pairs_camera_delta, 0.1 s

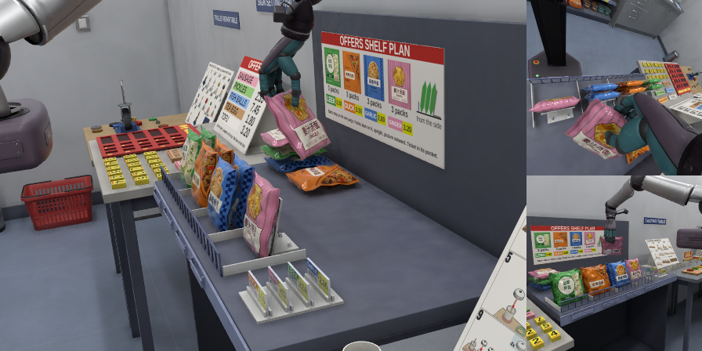R 51 -150 1335, 31 94 16, -83 18 53, 30, tips 16 31 123, 21 75 125, 4 76 125, -13 76 121, -27 77 109. Base. Camera 527, -8 -95 -30

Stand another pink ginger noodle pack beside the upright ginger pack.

position x=-18 y=-1 z=-19 rotation rx=+3.9 ry=+16.6 rz=+8.1 grip=-15 thumb thumb_x=+0 thumb_y=+28 thumb_z=-12 index index_x=+0 index_y=-19 index_z=-5 middle middle_x=+1 middle_y=-8 middle_z=-2 ring ring_x=+0 ring_y=-3 ring_z=-1 little little_x=+0 little_y=-1 little_z=+0
